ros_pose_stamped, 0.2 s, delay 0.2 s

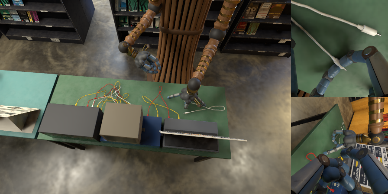R 398 -167 992, 31 86 -40, 87 -9 49, 0, tips 0 17 152, 17 0 179, 0 -24 111, -17 0 178. L 548 76 800, 0 0 -100, 99 -13 0, 6, tips 0 14 160, 139 0 164, 0 -12 159, -138 0 164. Base. Camera 1105 -147 2061, -41 -7 -91, -11 99 -3
right_pose: {position: {x: 0.3984, y: -0.1668, z: 0.9915}, orientation: {x: -0.525, y: -0.651, z: -0.519, w: 0.178}}
right_gripper: {position: 0.0000}
right_thumb: {thumb_x: 0.0000, thumb_y: 0.0171, thumb_z: 0.1519}
right_index: {index_x: 0.0171, index_y: 0.0004, index_z: 0.1790}
right_middle: {middle_x: -0.0001, middle_y: -0.0240, middle_z: 0.1111}
right_ring: {ring_x: -0.0174, ring_y: 0.0005, ring_z: 0.1784}
left_pose: {position: {x: 0.5476, y: 0.0756, z: 0.7999}, orientation: {x: 0.753, y: 0.659, z: 0.000, w: 0.000}}
left_gripper: {position: 0.0058}
left_thumb: {thumb_x: 0.0000, thumb_y: 0.0135, thumb_z: 0.1600}
left_index: {index_x: 0.1385, index_y: -0.0001, index_z: 0.1641}
left_middle: {middle_x: -0.0002, middle_y: -0.0119, middle_z: 0.1593}
left_ring: {ring_x: -0.1379, ring_y: 0.0003, ring_z: 0.1640}
base: {forward: 0.0000, left: 0.0000, turn_left: 0.000}

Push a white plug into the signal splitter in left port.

right_pose: {position: {x: 0.3986, y: -0.1668, z: 0.9915}, orientation: {x: -0.525, y: -0.650, z: -0.519, w: 0.178}}
right_thumb: {thumb_x: 0.0000, thumb_y: 0.0191, thumb_z: 0.1509}
right_index: {index_x: 0.0174, index_y: 0.0011, index_z: 0.1794}
right_middle: {middle_x: -0.0001, middle_y: -0.0257, middle_z: 0.1131}
right_ring: {ring_x: -0.0181, ring_y: 0.0012, ring_z: 0.1786}
left_pose: {position: {x: 0.5463, y: 0.0749, z: 0.8078}, orientation: {x: 0.752, y: 0.659, z: -0.002, w: 0.001}}
left_gripper: {position: 0.0000}
left_thumb: {thumb_x: 0.0000, thumb_y: 0.0085, thumb_z: 0.1580}
left_index: {index_x: 0.1295, index_y: 0.0000, index_z: 0.1711}
left_middle: {middle_x: -0.0004, middle_y: -0.0051, middle_z: 0.1550}
left_ring: {ring_x: -0.1285, ring_y: 0.0003, ring_z: 0.1702}
